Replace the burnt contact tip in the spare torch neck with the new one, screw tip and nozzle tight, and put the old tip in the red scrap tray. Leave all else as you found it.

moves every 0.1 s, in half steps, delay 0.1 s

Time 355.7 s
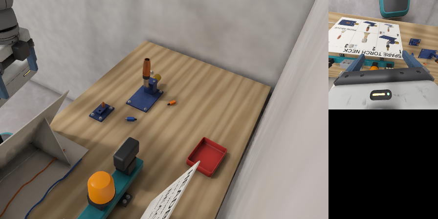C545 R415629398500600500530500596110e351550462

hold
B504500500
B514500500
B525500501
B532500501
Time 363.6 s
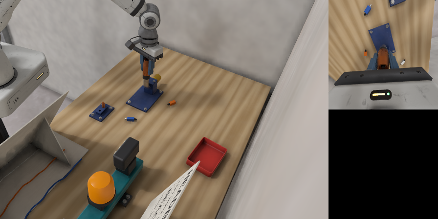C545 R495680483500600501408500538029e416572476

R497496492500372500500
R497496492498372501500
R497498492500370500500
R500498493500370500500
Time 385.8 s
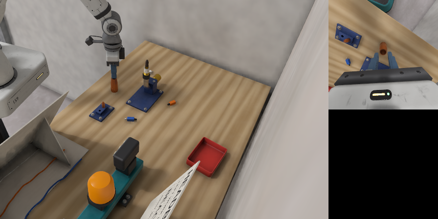C545 R462687492501600500506500600027e399561480

R498380504501604502500
R507388500501606502500
R518402494500606500500
R533420491498606501500
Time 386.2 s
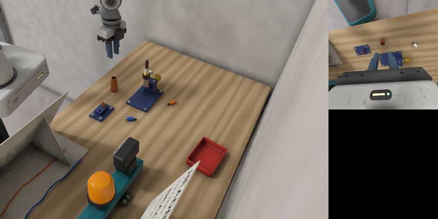C545 R463664492501600501570499571027e387555478

R545436490498606501500
R558458485501606502500
R568474481500606500500
R574486476500606500500
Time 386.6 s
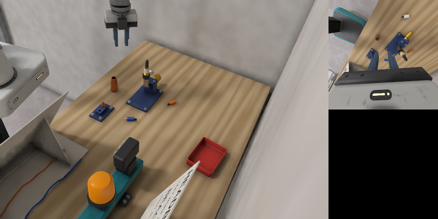C545 R474655489500600500600500505027e391556477

R581492476500606500500
R581502476500600500500
R574510476499594498500
R556522482499580498500
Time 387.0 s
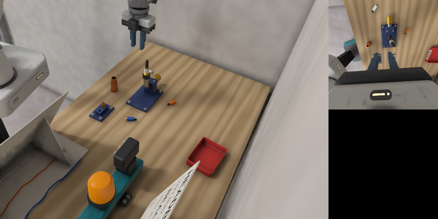C545 R490655484499600500580500440027e403563476

R536528489499564498500
R520534493499546498500
R509534499499532498500
R501522502502516499500
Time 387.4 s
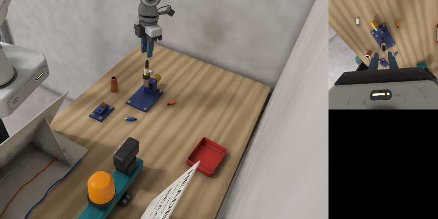C545 R495661483500600499553499415027e409567476

hold
R500500500500500500500
hold
R500500500
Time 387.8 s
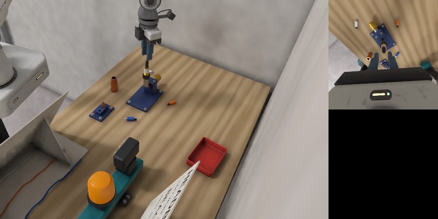C545 R495662483500600499551500414027e410567476

hold
hold
hold
R500518500
R499534498
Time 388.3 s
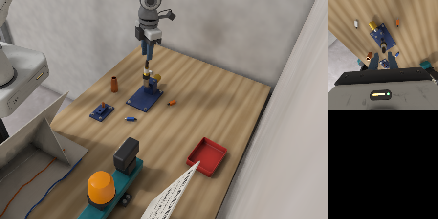C545 R495664483500600499551500414027e410567476

R499544498
R502538499
R502524499
hold
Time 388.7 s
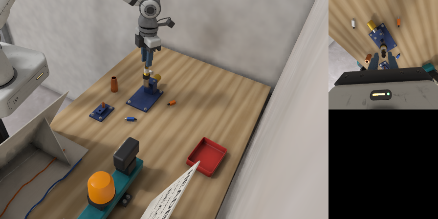C545 R495670483500600499551500414027e413569476

hold
R498498501500500500474
hold
hold
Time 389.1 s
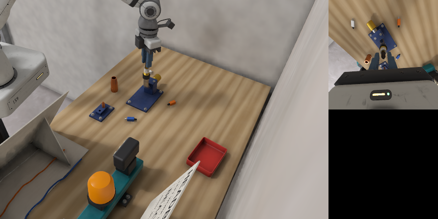C545 R495670483500600499551500414014e413569476

hold
hold
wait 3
R498500501500452500500
R498500501500402500500
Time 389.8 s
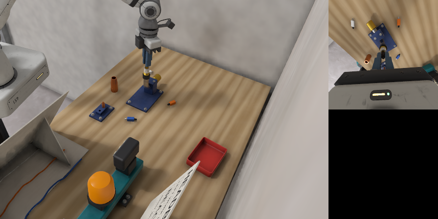C545 R495670482500600499559500420011e413569476

R498502501500372500500
R498502501500370500500
R498502501500370500500
R498502501500370500500
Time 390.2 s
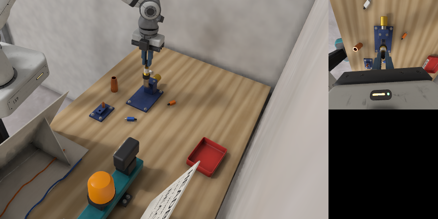C545 R496670482501600499599499484011e413569476

R500502503500370500500
R498502504501370502500
R497502502501370502500
R497502502500370500500
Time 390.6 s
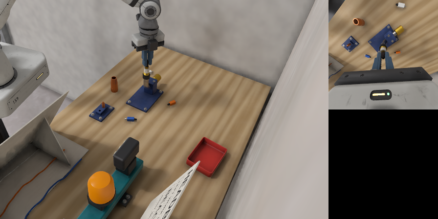C545 R496670483501600500575500566011e413569476

R498502501500370500500
R497502500501368502500
R497502500501368502500
R497502500498370501500
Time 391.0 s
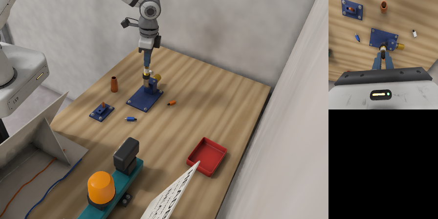C545 R496670483500600501483499599011e413569476

R497502500498370501500
R496502498498370501500
R496502498500370500500
R498502497500370500500
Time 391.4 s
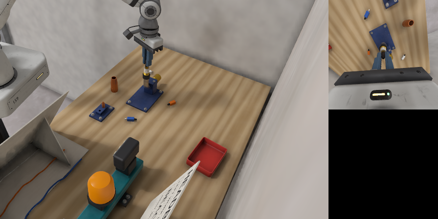C545 R495670483500600501419500558011e413569476

R498502497498370501500
R499502498498370501500
R499502498500370500500
R500502497500370500500
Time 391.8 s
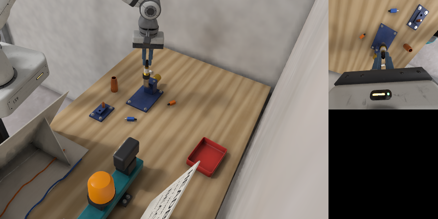C545 R495670483499600500404499473011e413569476

R500502497499370498500
R500502497499378498515
R500502497500420500510
R502502499500466500500
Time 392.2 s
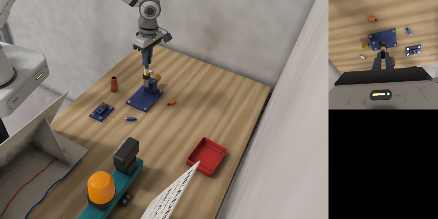C545 R495670483499600500460500408012e413569476

hold
hold
R497498500
hold
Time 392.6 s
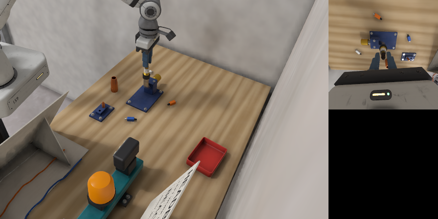C545 R495670482500600500463500407021e413569476

hold
hold
R500500500500550500500
R500500500500600500500
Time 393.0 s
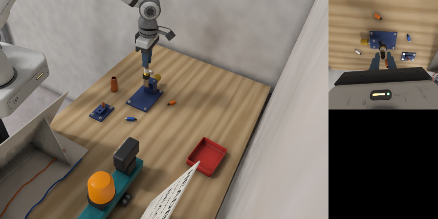C545 R495670482500600500453500412021e413569476

R500500500500626500500
R500500500500628500500
R500500500500630500500
R500498500500630500500
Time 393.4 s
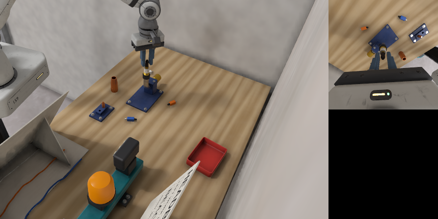C545 R495670482500600500402500480021e413569476

R500498500500628500500
R500498500500628500500
R500500500500630500500
R501500502500630500500
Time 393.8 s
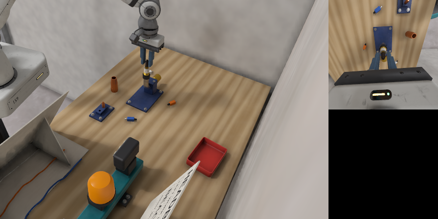C545 R495670483500600500423500564021e413569476

R501500502500628500500
R500500500501628502500
R500500500501630502500
R500500500500630500500
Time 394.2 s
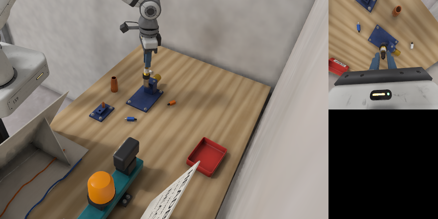C545 R496670483500600501502499600021e413570476

R500500500500628500500
R500500500500628500500
R499500498500630500500
R498500501500630500500
